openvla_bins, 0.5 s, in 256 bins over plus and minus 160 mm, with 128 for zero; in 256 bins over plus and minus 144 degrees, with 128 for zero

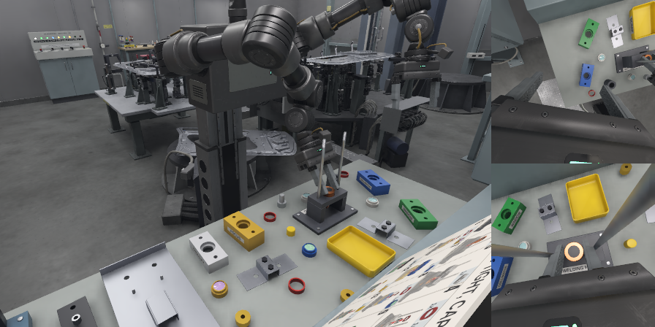R 232 68 820, 38 92 -10, -81 28 -51, 35. L 504 -177 880, 6 98 21, -99 8 -11, 110. Base. Camera 528, -2 -89 -45

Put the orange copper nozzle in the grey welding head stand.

128 129 128 128 128 128 116 128 128 128 128 128 128 255 128 128 128
